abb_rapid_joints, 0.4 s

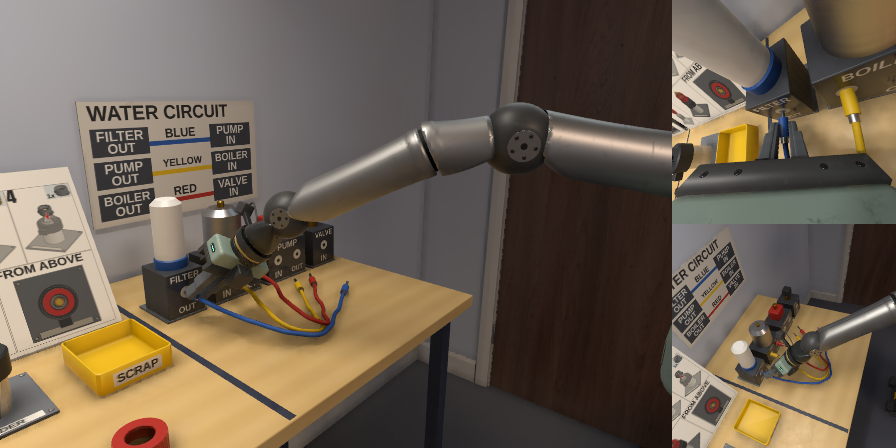R joints -35 73 -8 44 13 15 37, 785 467 57, 64 38 -66, -1 -86 -51, 13. Torso joints 505. Camera 105 876 386, 64 -73 -26, -75 -66 0
MoveAbsJ [-35.1,73.0,-7.6,43.7,12.9,15.3,37.1], vmax, fine, tool0;
g_MoveTo 13.2;
Set_torso [505.0];

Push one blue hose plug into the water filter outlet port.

MoveAbsJ [-34.1,76.1,-7.9,37.3,12.8,18.1,37.2], vmax, fine, tool0;
g_MoveTo 0.2;
